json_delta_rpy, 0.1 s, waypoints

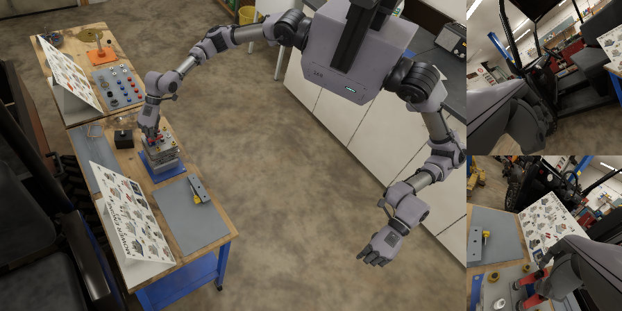R 433 -553 220, -1 -1 -100, 94 34 -1, 11, tips 15 28 124, 22 65 125, 5 43 74, -11 40 66, -27 37 60. L 436 359 280, 32 -14 -94, -94 9 -34, 0, tips 21 -44 80, 20 -47 125, 5 -44 74, -11 -40 66, -27 -37 60. Base. Camera 1036 167 1256, -55 -30 -78, -57 81 9

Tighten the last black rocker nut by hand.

{"right": {"position": {"x": 0.1, "y": 0.7, "z": 1.2}, "rotation": {"roll": 0.0, "pitch": 0.0, "yaw": 7.0}, "grip": 0.08, "thumb": {"thumb_x": 0.0, "thumb_y": 4.0, "thumb_z": 0.0}, "index": {"index_x": 0.0, "index_y": -4.0, "index_z": 0.0}, "middle": {"middle_x": 0.0, "middle_y": 0.1, "middle_z": 0.5}, "ring": {"ring_x": 0.0, "ring_y": 0.0, "ring_z": 0.4}, "little": {"little_x": 0.0, "little_y": 0.0, "little_z": 0.6}}, "left": {"position": {"x": -0.2, "y": 0.3, "z": 0.1}, "rotation": {"roll": 0.0, "pitch": 0.0, "yaw": 0.2}, "thumb": {"thumb_x": 0.0, "thumb_y": -0.5, "thumb_z": 0.4}, "index": {"index_x": 0.1, "index_y": 0.1, "index_z": 0.3}, "middle": {"middle_x": 0.0, "middle_y": 0.0, "middle_z": -0.1}, "ring": {"ring_x": 0.0, "ring_y": 0.0, "ring_z": -0.1}, "little": {"little_x": -0.1, "little_y": 0.0, "little_z": -0.1}}, "base": {"forward": 0.2, "left": -0.1, "turn_left": 0.0}}
